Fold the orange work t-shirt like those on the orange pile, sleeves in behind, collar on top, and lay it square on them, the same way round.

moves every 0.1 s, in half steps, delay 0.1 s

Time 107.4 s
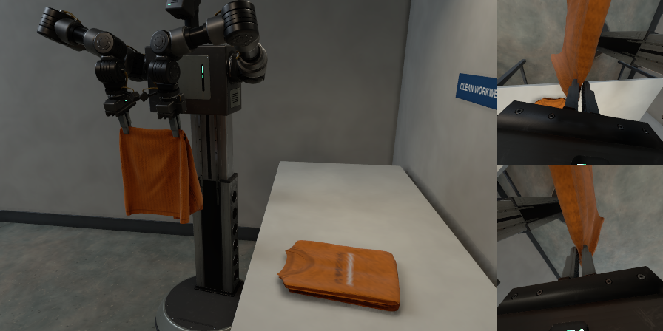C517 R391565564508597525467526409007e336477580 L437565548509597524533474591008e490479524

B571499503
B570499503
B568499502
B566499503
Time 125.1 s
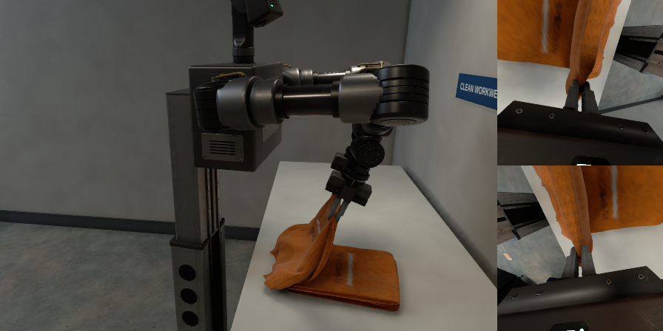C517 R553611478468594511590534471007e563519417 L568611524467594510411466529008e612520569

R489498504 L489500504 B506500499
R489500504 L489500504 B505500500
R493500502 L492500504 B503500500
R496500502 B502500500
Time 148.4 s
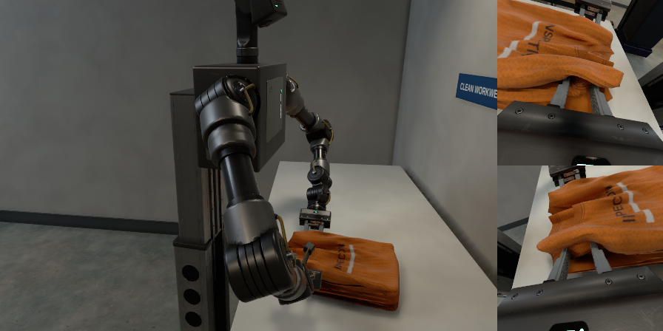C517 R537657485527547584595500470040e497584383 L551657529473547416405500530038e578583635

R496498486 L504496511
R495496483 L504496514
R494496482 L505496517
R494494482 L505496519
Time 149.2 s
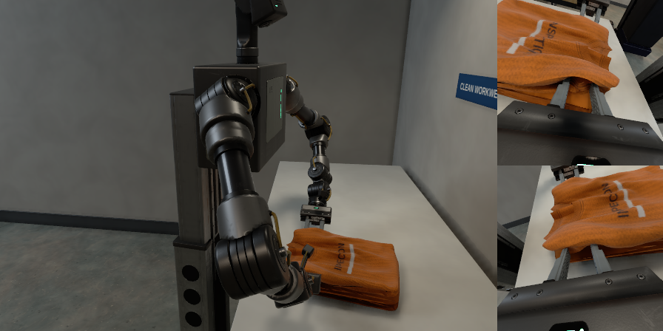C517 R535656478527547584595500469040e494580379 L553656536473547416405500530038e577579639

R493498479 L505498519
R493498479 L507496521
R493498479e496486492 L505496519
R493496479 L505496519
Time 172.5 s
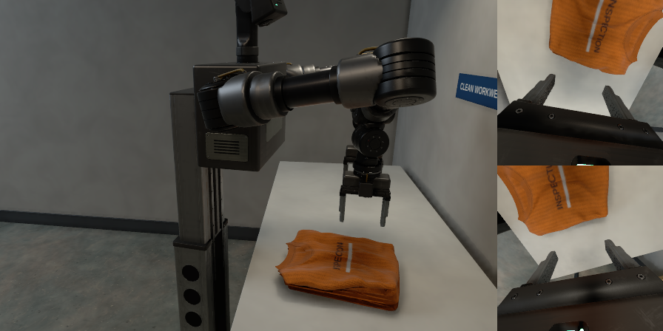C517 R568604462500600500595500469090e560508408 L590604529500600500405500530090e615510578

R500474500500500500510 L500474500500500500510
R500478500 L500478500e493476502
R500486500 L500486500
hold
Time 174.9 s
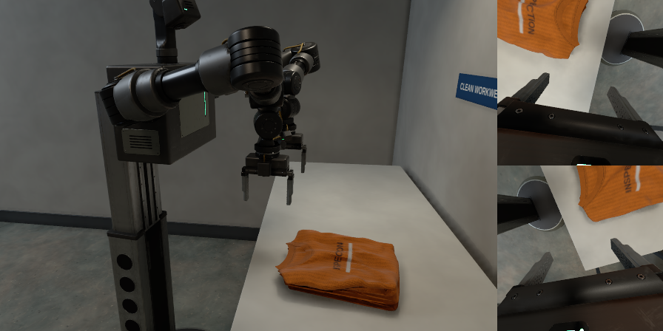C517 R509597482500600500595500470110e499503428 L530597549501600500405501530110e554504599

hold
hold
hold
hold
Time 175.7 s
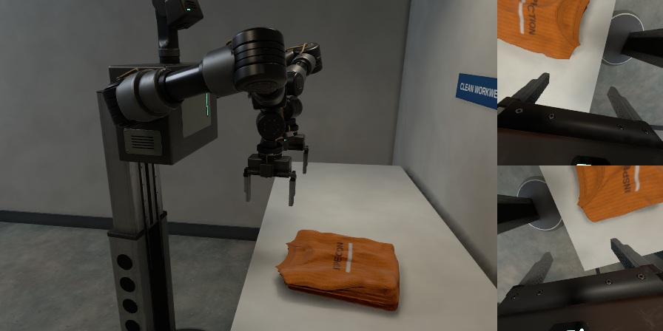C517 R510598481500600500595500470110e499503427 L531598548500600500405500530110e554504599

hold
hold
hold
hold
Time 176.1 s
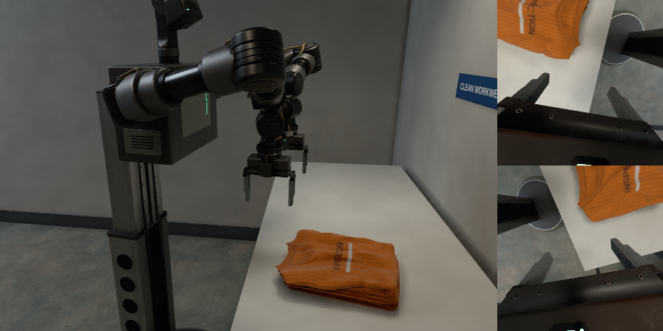C517 R509598482500600500595500470110e499503427 L531598548500600500405500530110e554504599

hold
hold
hold
hold
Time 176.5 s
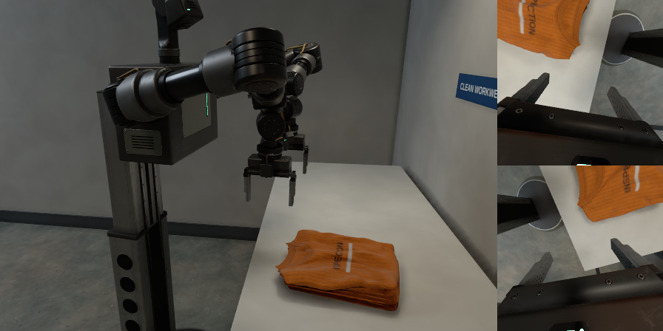C517 R510598481500600500595500470110e499503427 L531598548500600500405500530110e554504599

done
